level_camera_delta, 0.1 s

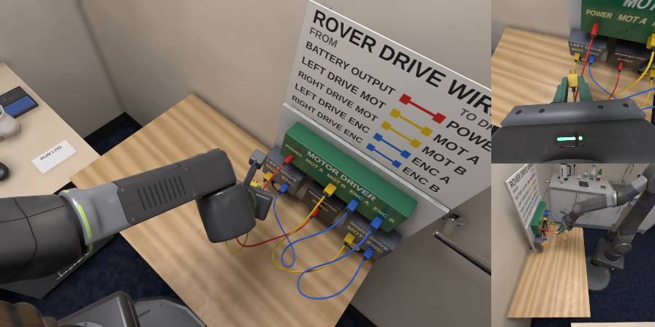R 48 594 309, 23 77 60, 93 1 -37, 19. Camera 843, 5 84 53, 100 -6 0

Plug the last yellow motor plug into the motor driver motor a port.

R559500489500528499481
